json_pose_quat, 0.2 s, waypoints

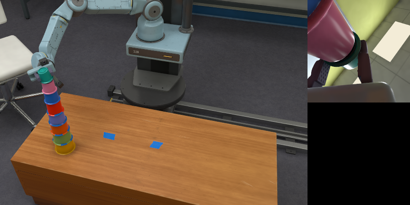R 745 -222 817, 71 64 28, -70 70 14, 42. Base. Camera 1643 444 1582, -73 -19 -66, -26 97 0
{"arm": {"position": [0.745, -0.222, 0.817], "rotation": [0.723, -0.173, 0.573, 0.344], "gripper": 0.042}, "base": [0.000, 0.000, 0.000]}

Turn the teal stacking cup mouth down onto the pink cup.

{"arm": {"position": [0.743, -0.220, 0.813], "rotation": [0.735, -0.207, 0.561, 0.320], "gripper": 0.040}}
